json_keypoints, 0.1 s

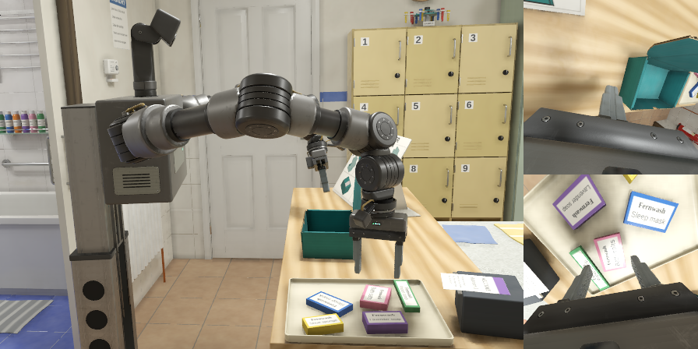R 592 -455 75, 0 0 -100, -91 42 0, 70. L 587 107 117, 13 -40 -91, -19 -91 38, 0. Base. Camera 318 -1365 472, 4 98 -20, 100 -5 -3
{"right": {"points": [592.1, -454.6, 195.0, 632.6, -473.7, 75.0, 551.3, -436.1, 75.0]}, "left": {"points": [570.8, 155.5, 226.2, 585.1, 98.1, 121.2, 588.8, 116.3, 113.7]}, "base": [0.0, 0.0, 0.000]}

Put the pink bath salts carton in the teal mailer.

{"right": {"points": [589.6, -455.5, 178.8, 630.1, -474.6, 58.8, 548.8, -437.1, 58.8]}, "left": {"points": [570.8, 155.5, 226.2, 585.0, 98.1, 121.3, 588.7, 116.3, 113.8]}}
